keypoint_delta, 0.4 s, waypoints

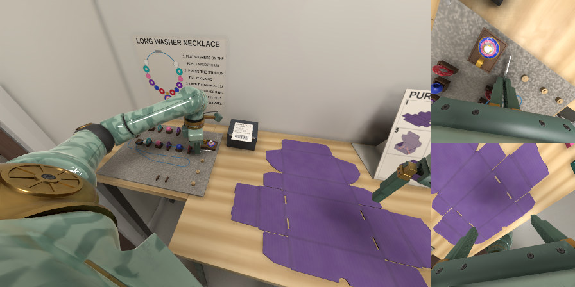R 366 278 120, 0 100 0, 79 0 -62, 110. L -71 429 439, -1 100 1, 13 1 -99, 4. Base. Head 38 42. Camera 453, 0 67 74, 100 0 0

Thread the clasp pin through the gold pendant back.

R500500500 L503497493511500506493500489 B500500500
